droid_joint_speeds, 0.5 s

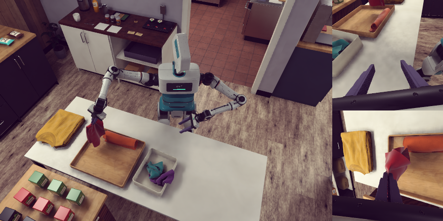R joints -20 120 11 78 -85 87 26, 404 -659 325, -6 -42 -90, 48 79 -40, 3. L joints 61 57 -87 129 83 -36 -25, 326 15 132, 4 -77 -64, -100 -5 0, 77. Torso joints 405. Base. Camera 1452 -110 1721, -64 0 -77, 1 100 -1

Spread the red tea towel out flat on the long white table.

[-0.58, 0.17, 0.15, -0.47, 0.07, -0.26, -0.25, 1.00, 0.00, 0.00, 0.00, 0.00, 0.00, 0.00, 0.00, 0.40, 0.000, 0.000, 0.000, 0.000]
